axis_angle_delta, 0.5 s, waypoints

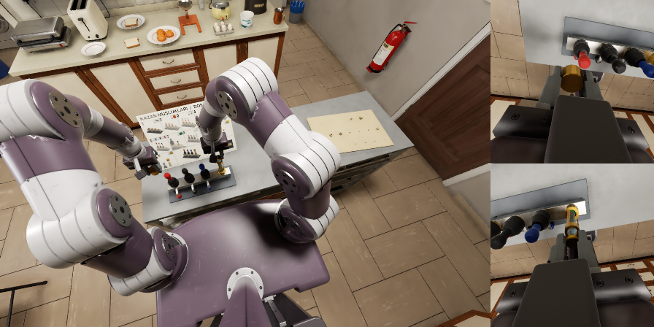R 402 -10 1050, 0 0 -100, 0 -100 0, 20. L 397 245 1069, 0 -1 -100, -1 -100 1, 34. Base. Camera 4 -16 1713, 45 -13 -89, -27 -96 0

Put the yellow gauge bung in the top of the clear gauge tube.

right position: 0.0 0.0 -1.0; rotation: 0.78 -0.53 -0.34 0.5; gripper: 1.7
left position: 0.0 0.0 0.0; rotation: 0.94 0.33 -0.01 0.6; gripper: 2.9
base: 0.0 0.1 0.0
